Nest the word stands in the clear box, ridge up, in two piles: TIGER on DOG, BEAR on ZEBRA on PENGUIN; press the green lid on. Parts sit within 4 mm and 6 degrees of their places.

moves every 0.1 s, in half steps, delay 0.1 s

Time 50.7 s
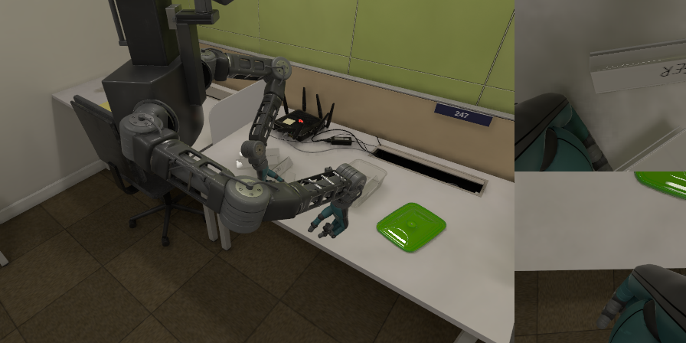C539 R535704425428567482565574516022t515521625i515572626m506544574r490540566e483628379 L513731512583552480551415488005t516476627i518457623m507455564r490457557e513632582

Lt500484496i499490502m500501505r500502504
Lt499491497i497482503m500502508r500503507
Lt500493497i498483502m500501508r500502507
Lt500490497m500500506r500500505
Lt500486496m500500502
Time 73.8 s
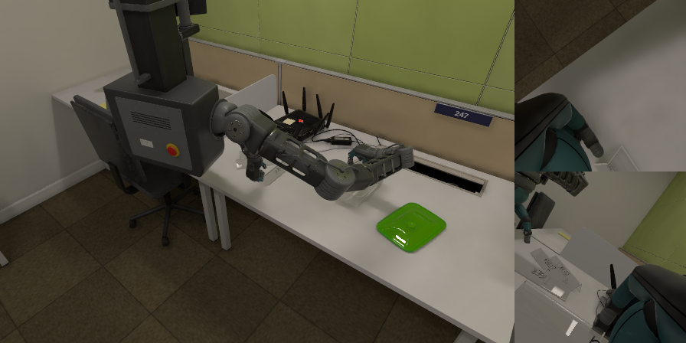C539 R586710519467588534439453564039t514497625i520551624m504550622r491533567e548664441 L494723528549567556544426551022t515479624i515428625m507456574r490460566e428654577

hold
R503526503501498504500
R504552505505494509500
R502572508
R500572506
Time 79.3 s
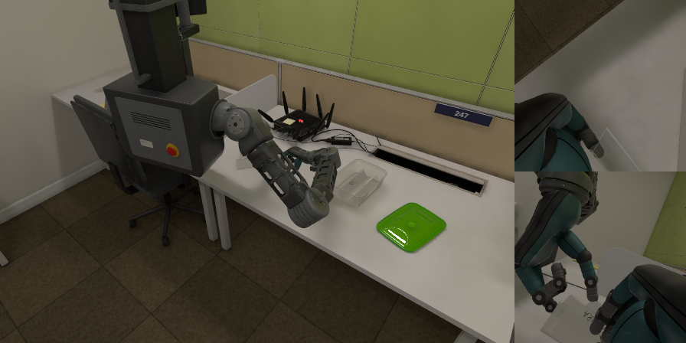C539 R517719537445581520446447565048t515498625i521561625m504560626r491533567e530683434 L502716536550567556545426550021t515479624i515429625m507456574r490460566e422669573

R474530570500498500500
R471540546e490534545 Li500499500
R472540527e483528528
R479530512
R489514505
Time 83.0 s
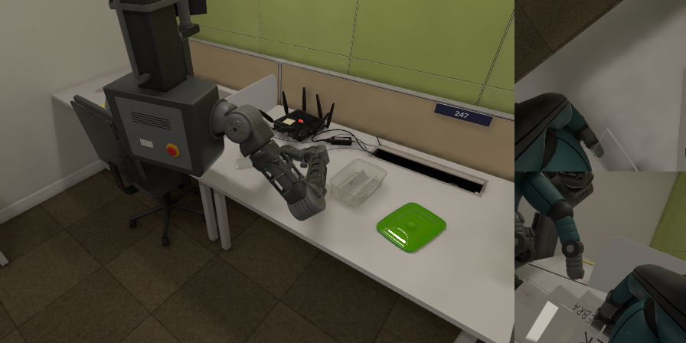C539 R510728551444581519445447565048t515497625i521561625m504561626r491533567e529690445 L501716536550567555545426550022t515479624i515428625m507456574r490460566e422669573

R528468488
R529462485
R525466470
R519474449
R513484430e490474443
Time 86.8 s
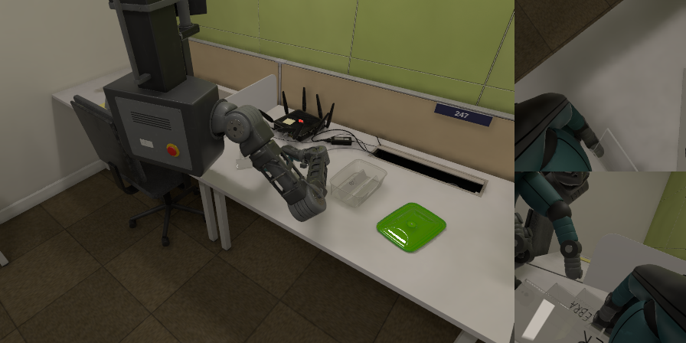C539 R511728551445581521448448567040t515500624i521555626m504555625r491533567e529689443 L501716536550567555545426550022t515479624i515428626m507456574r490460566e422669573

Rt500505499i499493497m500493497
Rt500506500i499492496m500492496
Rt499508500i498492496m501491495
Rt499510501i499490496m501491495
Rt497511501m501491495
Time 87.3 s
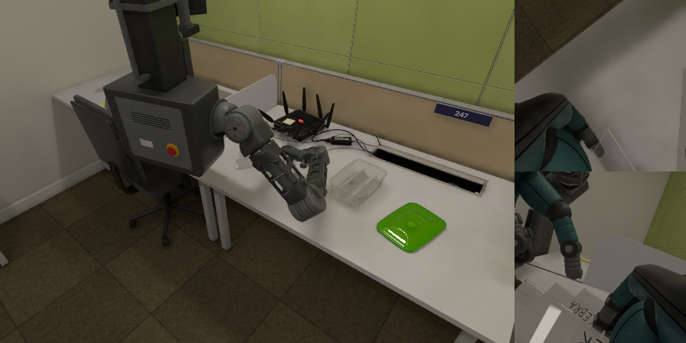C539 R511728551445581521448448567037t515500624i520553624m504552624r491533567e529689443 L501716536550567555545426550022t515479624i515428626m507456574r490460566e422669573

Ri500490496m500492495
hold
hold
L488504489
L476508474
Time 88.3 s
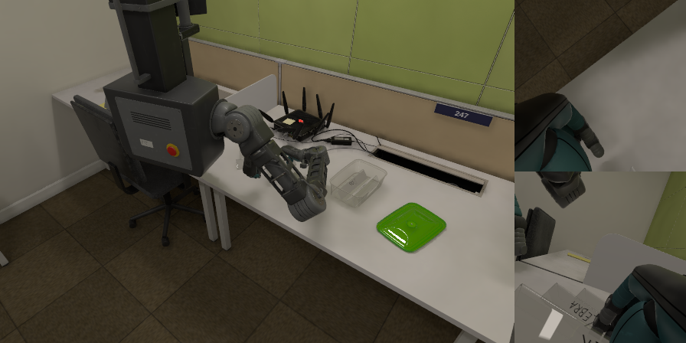C539 R511728551445581521448448567038t513498624i520551624m504551623r491533567e529689443 L489714522550567555544425550022t515479624i515428625m507456574r490460566e421672572

R497448497515500487500 L472482467
R504422491521500479500e504476463 L486490481
R516408483524500476500e503472460 L496496493
R547410474519500480500
R579426463511502488500
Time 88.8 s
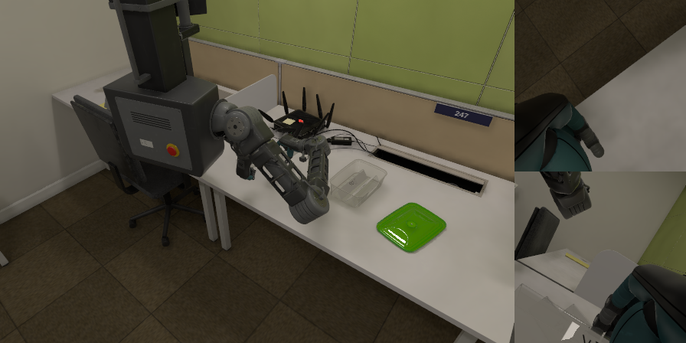C539 R515710548459584534439446559038t513498624i520551624m504551623r491533567e530683434 L485712518550567555544426550022t515479624i515428625m507456574r490460566e422672571

R606446457504502493500
R618462454499502496500e516474489
R620474455497502497500e518478499
R622484455496504499500e520480505
R624498452497504497500
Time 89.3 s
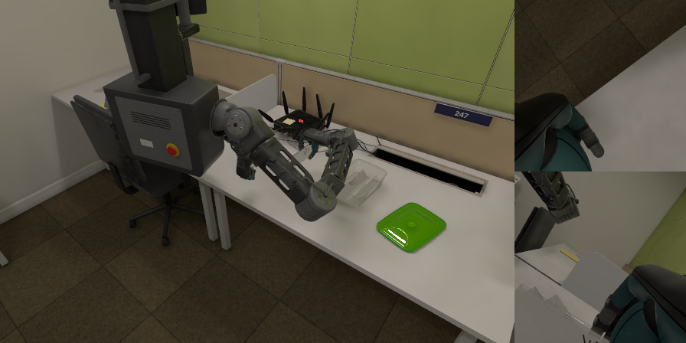C539 R544701537463586536438449560038t513498624i520551624m504551623r491533567e535676431 L485712518550567555544426550022t515479624i515428625m507456574r490460566e422672571

R624508452497504497500
R622518453
R620526455495502497500
R615534457495504497500
R603536460e532484539
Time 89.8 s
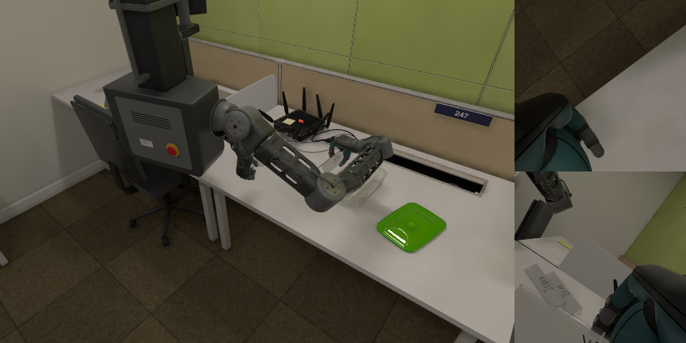C539 R574705525466587535439451563038t513498624i520551624m504551623r491533567e543670437 L486712518550567555544426550022t515479624i515428625m507456574r490460566e422672571

R580532467497502497500e526492538
R558524477
R532514489
hold
hold
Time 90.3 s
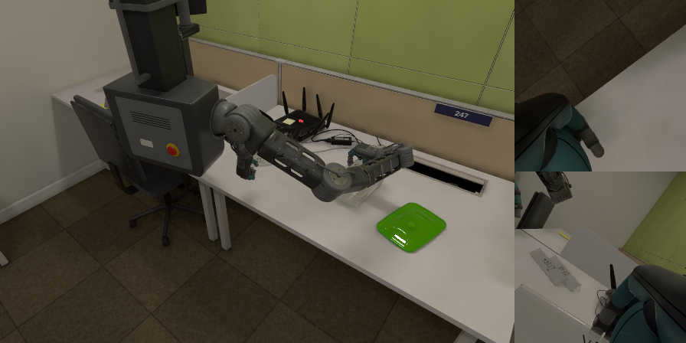C539 R587710520468588534439453564038t513498624i520551624m504551623r491533567e547668443 L486712518550567555544426550022t515479624i515428625m507456574r490460566e422672571

hold
hold
hold
Re508480491
Re517460487
Re521448486
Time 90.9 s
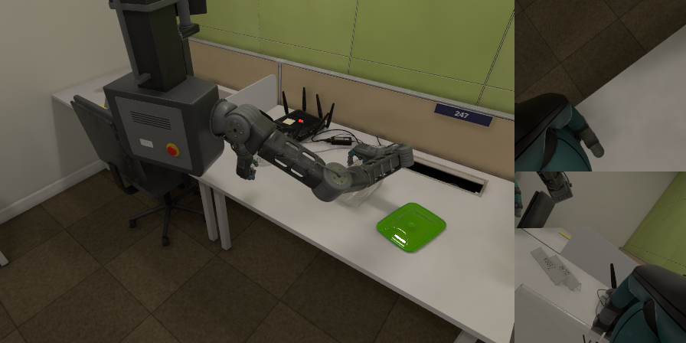C539 R586710520468588534439453564038t513498624i520551624m504551623r491533567e548665442 L485712518550567555544426550022t515479624i515428625m507456574r490460566e422672571

Re520448490
Re517454493
hold
hold
hold
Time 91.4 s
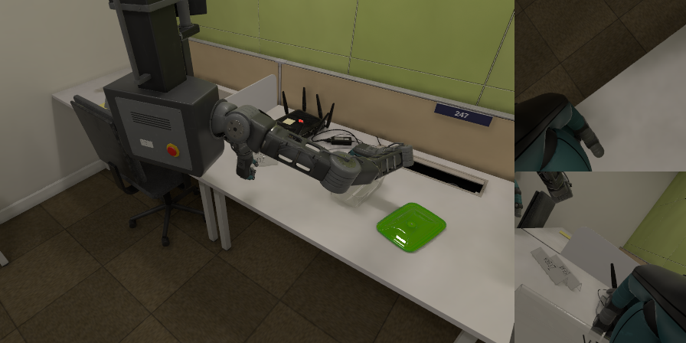C539 R586710520468588534439453564038t513498624i520551624m504551623r491533567e551656440 L486712518550567555544426550022t515479624i515428625m507456574r490460566e422672571

R502526501500500508500
R505552503501500516500
R502572506502500514500
R498574507
R499562502
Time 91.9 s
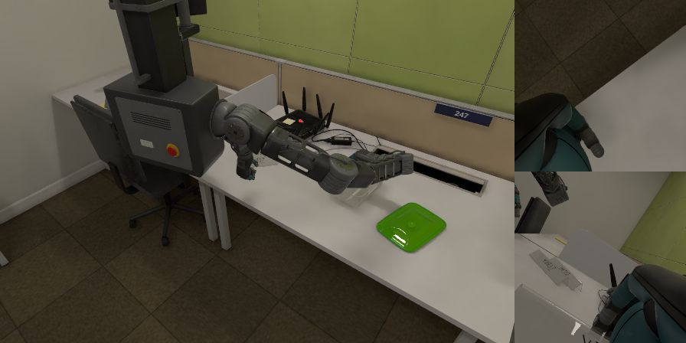C539 R587720521461585535443448563038t513498624i520551624m504551623r491533567e551666449 L485712518550567555544426550022t515479624i515428625m507456574r490460566e422672571

R500544500
R500522500
hold
hold
hold
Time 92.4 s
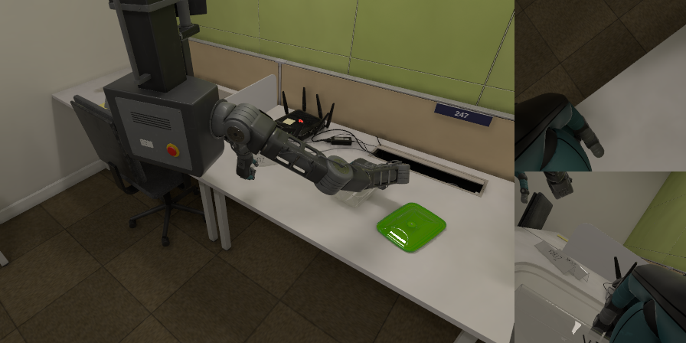C539 R586728521461585535443448563038t513498624i520551624m504551623r491533567e550669452 L485712518550567555544426550022t515479624i515428625m507456574r490460566e422672571

hold
Rt503489499i500506501m500508501
Rt505486498i499506501m500507500
Rt506484496m500507500
Rt503493498i500507501m499506502
Rt499502500
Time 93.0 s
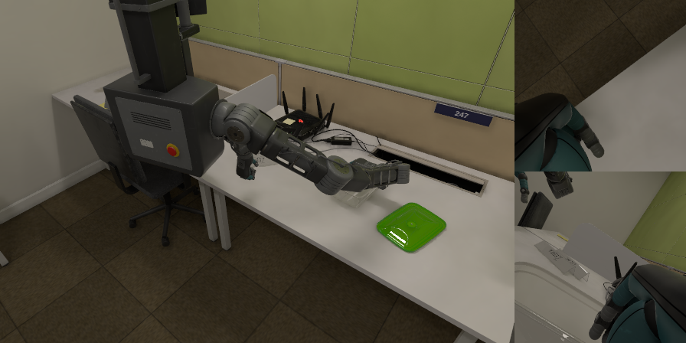C539 R586728521461585535443448563055t518486623i519556625m504557622r491533567e550669452 L486712518550567555544426550022t515479624i515428625m507456574r490460566e422672571

Rt497502500i501503500m499506504
Rm499506503
Rt498500500i500499500m499504503
Rt499501500m499502502
Rt499502500m500499500
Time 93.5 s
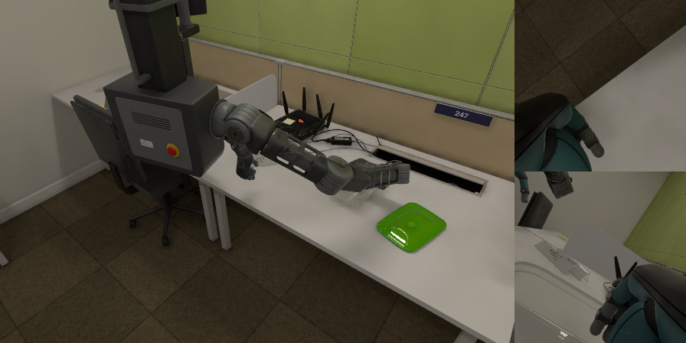C539 R586728521461585535443448563057t515490623i520560625m502562626r491533567e550669452 L486712518550567555544426550022t515479624i515428625m507456574r490460566e422672571

Rm501496497
Rt499501500m501495497
Rm501498498
R502494499i501501500m501501501
R503484497m501502501
R507468494
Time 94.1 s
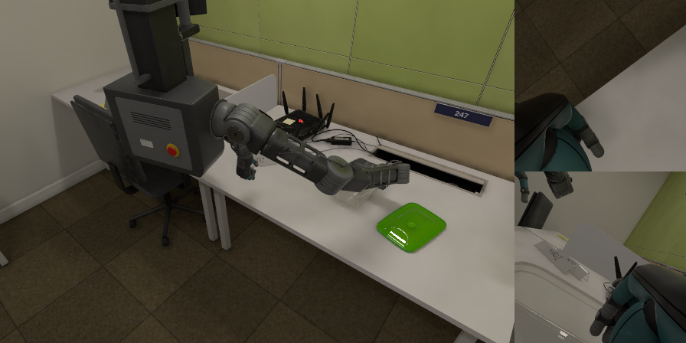C539 R586727521461585535443448563053t514491623i521560625m504559625r491533567e550668452 L485712518550567555544426550022t515479624i515428625m507456574r490460566e422672571

R509454489
R515438485m500501500
R519418480
R519414480
R516426483
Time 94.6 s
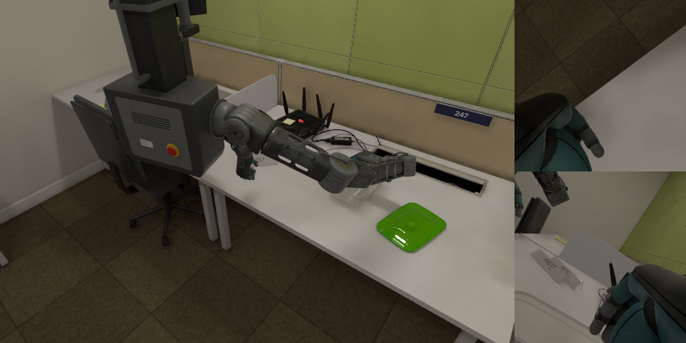C539 R590713517461585535443448564054t514491623i521561625m504561625r491533567e553658445 L485712518550567555544426550022t515479624i515428625m507456574r490460566e422672571

R509454489
R503478495501498502500
hold
R500500500
hold
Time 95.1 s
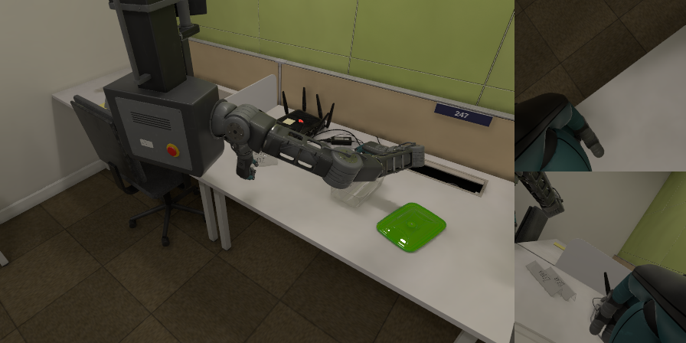C539 R591704516461585535443448563054t514491623i521561625m504561625r491533567e553655444 L485712518550567555544426550022t515479624i515428625m507456574r490460566e422672571

hold
R500494500e498498501 L500492500e499494498
R500482500e498484501 L500480500e499482498
R500466500e498468501 L500466500e499468498
R500454500e499456498 L500456500e500458500
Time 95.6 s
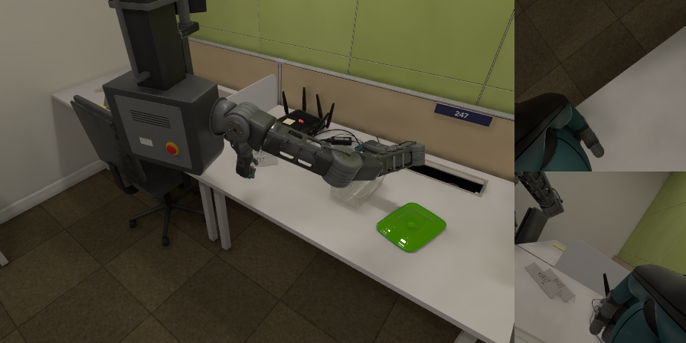C539 R591701515460585535443448563054t514491623i521561625m504561625r491533567e553652444 L485708518550567555544426550022t515479624i515428625m507456574r490460566e422669570

R500444500e501448496 L500446500e502452499
R500444500e501448496 L500446500e502452501
R500454500e499454498 L500452500e502454499
R500460500e500458500 L500458500e500456500
R500458500e500458500 L500458500e500456500
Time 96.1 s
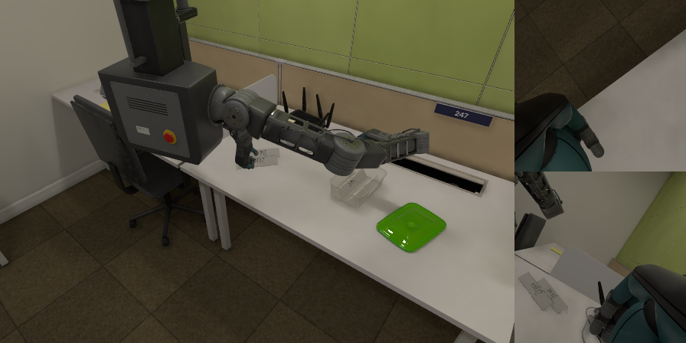C539 R591688516460585535443448563054t514491623i521561625m504561625r491533567e553640443 L485695518550567555544426550022t515479624i515428625m507456574r490460566e422658571

R500456500e500456500 L500456500e500458500
R500458500e500458500 L500458500e500458500
R500460500e500458500 L500458500e500458500
R500460500e500460500 L500460500e500458500
R500458500e500458500 L500458500e500458500
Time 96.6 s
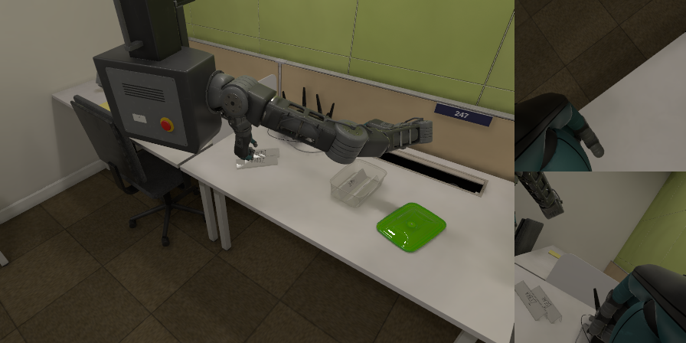C539 R591678516460585535443448563054t514491623i521561625m504561625r491533567e553629443 L485685518550567555544426550022t515479624i515428625m507456574r490460566e422647571

R500458500e500458500 L500458500e500458500
R500458500e500458500 L500460500e500458500
R500460500e500460500 L500462500e499460498
R500468500e499464502 L500468500e498462499
R500480500e499476504 L500478500e496472499
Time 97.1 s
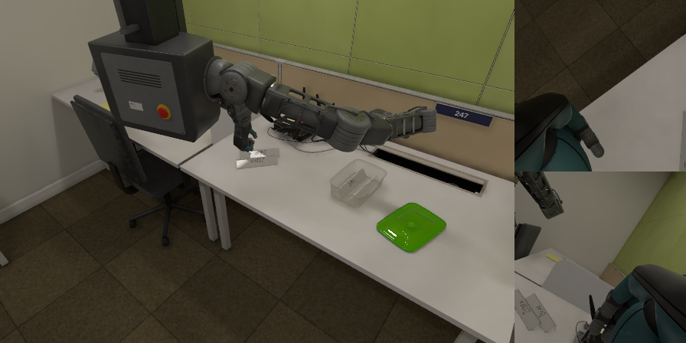C539 R592668516461585535443448563054t514491623i521561625m504561625r491533567e553621444 L485676518550567555544426550022t515479624i515428625m507456574r490460566e422639571

hold
hold
hold
hold
hold
R485498504497504497500e493492475 L495508510495506504500
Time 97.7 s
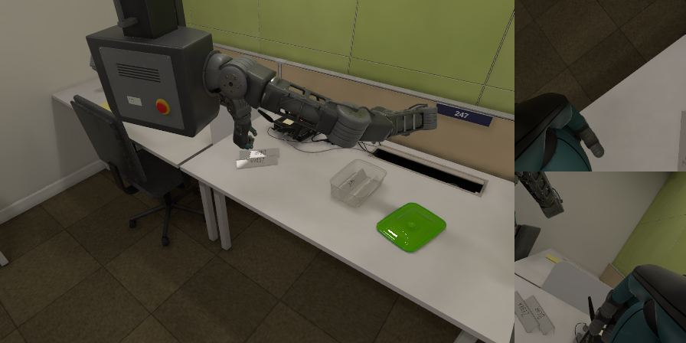C539 R592667516461585535443448563054t514491623i521561625m504561625r491533567e553618444 L485674518550567555544426550022t515479624i515428625m507456574r490460566e422635570

R467496509495506491500e484488452 L491518519490510507500
R456494513495508489500e475496443 L487524527486512508500
R445492518494510487500e462518440 L483530534482516511500
R429490522493514483500e447530432 L480540545477520515500
R415490524490518480500e440530428 L474550555476524519500
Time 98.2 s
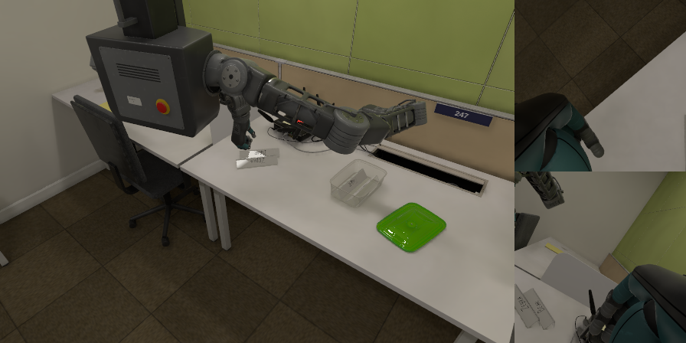C539 R582666519470590533443456569054t514491623i521561625m504561625r491533567e546620431 L483680523550576543555435552022t515479624i515428625m507456574r490460566e413637578

R398492529490522478500 L469562565478528519500
R381494536491524477500 L464574577482534518500
R368502540495524483500 L458584585491536513500
R364514541497524488500e438528457 L456586585500536506500
R370528539499524496500e444536472 L457588581509534493500
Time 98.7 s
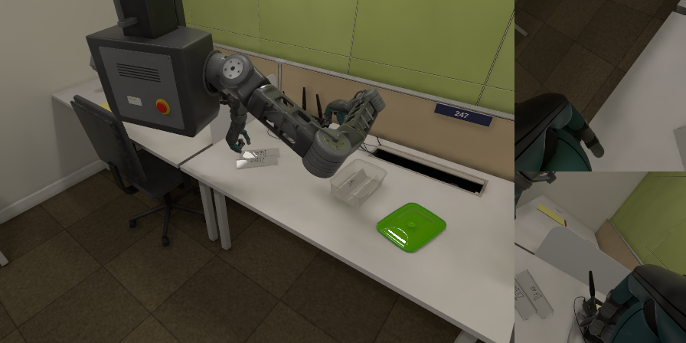C539 R559665526491595529450470581054t514491623i521561625m504561625r491533567e533623417 L475696538546586520574450545022t515479624i515428625m507456574r490460566e400638585

R374540540503522503500e443548483 L455586582514534484500
R379554537505520509500e451542489 L454584580515534473500
R383562536506520513500 L456578573513532467500
R388572532509518516500 L463566559510526468500
R394580530510516520500 L473548543507518473500
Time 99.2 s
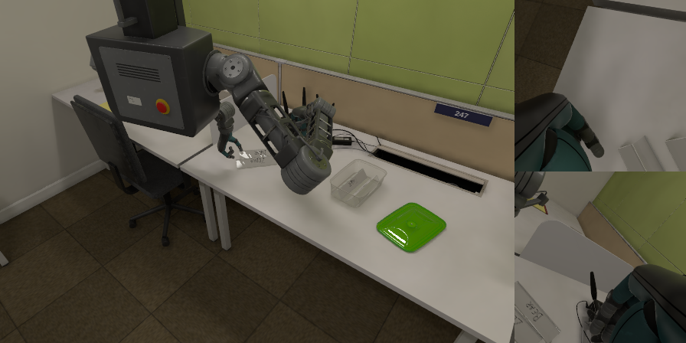C539 R525678536493595532469468590054t514491623i521561625m504561625r491533567e519635413 L465718559566574512573433514022t515479624i515428625m507456574r490460566e376638593

R400586529510514522500 L486528525504510484500
R404590529510514522500 L495510510502504493500
R406594527510514522500
R408596526512514521500e440550521
R412594525512512521500 L500500500
